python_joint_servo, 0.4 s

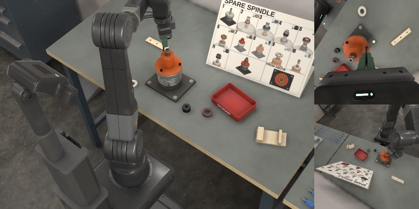R joints -29 23 82 0 76 69, 492 164 196, 0 0 -100, 64 77 0, 4. Torso joints 421. Base. Camera -405 -671 1349, 43 45 -78, 64 -77 -9
arm.servo_j([-0.501, 0.396, 1.424, 0.006, 1.322, 1.199])
arm.gripper.move(0.004)
torso.move(0.421)
base.move(0.000, 0.000, 0.000)

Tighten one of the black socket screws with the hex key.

arm.servo_j([-0.503, 0.385, 1.444, 0.006, 1.311, 2.117])
arm.gripper.move(0.000)
